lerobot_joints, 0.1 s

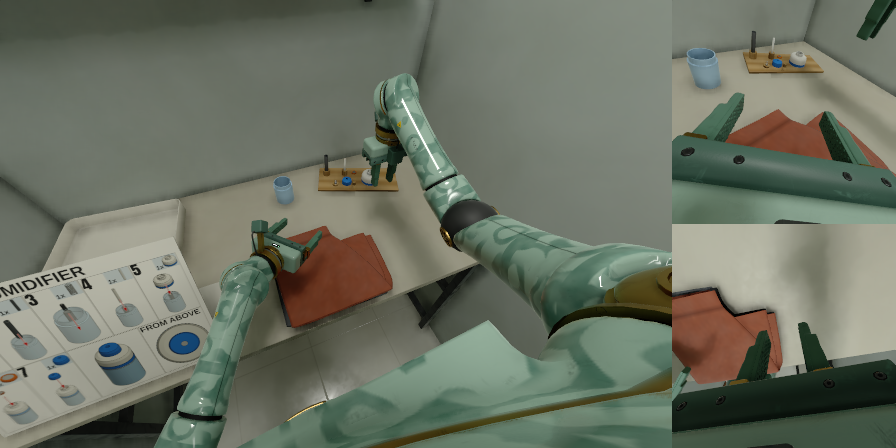R joints 49 21 -10 75 132 162 111, 539 -347 206, -1 0 -100, 0 -100 0, 34. L joints 15 -6 -31 87 41 -36 156, 507 -102 147, 64 -71 -30, -74 -67 0, 90. Torso joints 412. Base. Camera 113 -30 644, 58 -25 -77, -39 -92 0
{"right_j1.pos": 48.9, "right_j2.pos": 21.4, "right_j3.pos": -9.7, "right_j4.pos": 74.9, "right_j5.pos": 132.2, "right_j6.pos": 162.1, "right_j7.pos": 110.9, "right_grip.pos": 31, "left_j1.pos": 14.7, "left_j2.pos": -5.8, "left_j3.pos": -30.9, "left_j4.pos": 86.7, "left_j5.pos": 41.5, "left_j6.pos": -35.6, "left_j7.pos": 156.0, "left_grip.pos": 82, "t1.pos": 412.0, "forward.pos": 0.0, "left.pos": 0.0, "turn_left.pos": 0.0}

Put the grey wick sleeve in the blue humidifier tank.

{"right_j1.pos": 49.5, "right_j2.pos": 23.8, "right_j3.pos": -12.3, "right_j4.pos": 77.1, "right_j5.pos": 134.9, "right_j6.pos": 163.8, "right_j7.pos": 112.2, "right_grip.pos": 31, "left_j1.pos": 14.2, "left_j2.pos": -6.2, "left_j3.pos": -30.5, "left_j4.pos": 88.7, "left_j5.pos": 40.5, "left_j6.pos": -37.0, "left_j7.pos": 156.8, "left_grip.pos": 82, "t1.pos": 387.7, "forward.pos": 0.0, "left.pos": 0.0, "turn_left.pos": 0.0}
